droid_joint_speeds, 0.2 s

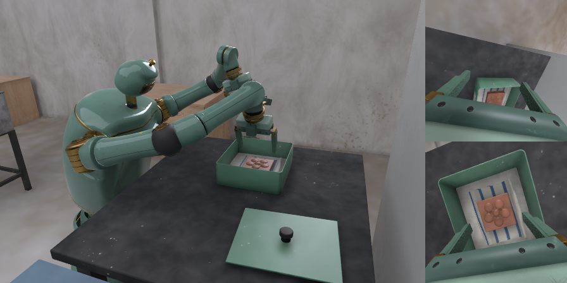R joints 128 6 -79 54 -114 114 -68, 673 6 117, 4 31 -95, 99 -13 0, 110. L joints 135 49 -69 104 149 -139 16, 578 247 192, 37 -2 -93, 93 -6 37, 109. Torso joints 84. Base. Camera 856 -975 546, -31 87 -38, 95 32 -3

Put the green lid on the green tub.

[-0.02, 0.32, 0.15, 0.42, -0.05, -0.13, 0.51, 0.00, 0.01, -0.01, -0.01, 0.00, 0.00, 0.00, 0.01, 0.01, 0.000, 0.000, 0.000, 0.00]
